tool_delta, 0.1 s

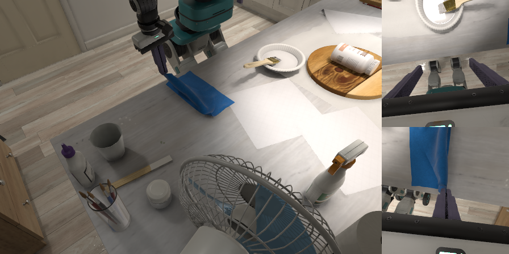R -126 567 749, 9 99 7, -78 11 -61, 3. L 228 436 1044, 0 100 0, -79 0 -62, 128. Camera 658, -3 77 64, 100 4 0

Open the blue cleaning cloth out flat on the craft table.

R500537510504500500503 L500500500
